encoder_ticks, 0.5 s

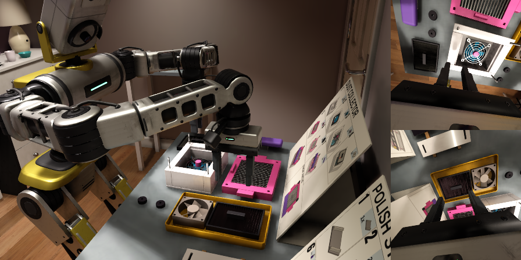R joints 96 24 -87 69 -87 97 -45, 541 -135 941, 0 0 -100, -100 -1 0, 58. L joints 89 38 -77 120 -84 101 83, 356 115 931, 0 0 -100, 2 -100 0, 27. Torso joints 327. Base. Camera 710 -734 1351, -35 83 -43, 93 36 -6
3141,2324,1062,2839,1062,3156,1535,58,3063,2485,1173,3409,1087,3196,2990,27,327,0,0,2048

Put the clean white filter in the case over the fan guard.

3141,2324,1062,2839,1062,3156,1535,58,3043,2685,1208,3527,1116,3204,2916,26,327,0,0,2048
